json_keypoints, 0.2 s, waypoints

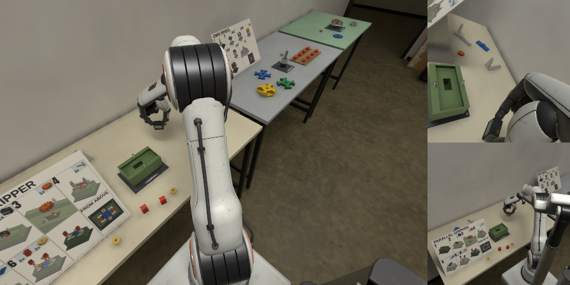R 613 -230 162, 1 -2 -100, 73 69 -1, 18, tips 21 40 176, 21 95 177, 9 64 89, -15 61 79, -31 59 72. Base. Camera -6 96 756, 45 -50 -74, -74 -67 0
{"arm": {"points": [611.8, -227.2, 282.2, 599.5, -242.9, 162.4, 627.1, -216.9, 162.1], "thumb": [21.3, 40.1, 176.0], "index": [21.1, 95.0, 177.4], "middle": [9.2, 63.7, 88.8], "ring": [-14.7, 60.7, 79.3], "little": [-31.3, 59.4, 72.4]}, "base": [0.0, 0.0, 0.000]}

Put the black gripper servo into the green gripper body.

{"arm": {"points": [599.4, -172.3, 271.6, 593.4, -182.6, 151.6, 605.8, -163.2, 151.5], "thumb": [22.9, 63.1, 169.1], "index": [24.7, 71.7, 170.7], "middle": [9.2, 63.7, 88.7], "ring": [-15.0, 61.1, 78.9], "little": [-30.4, 58.8, 72.9]}, "base": [0.0, -0.1, 0.000]}
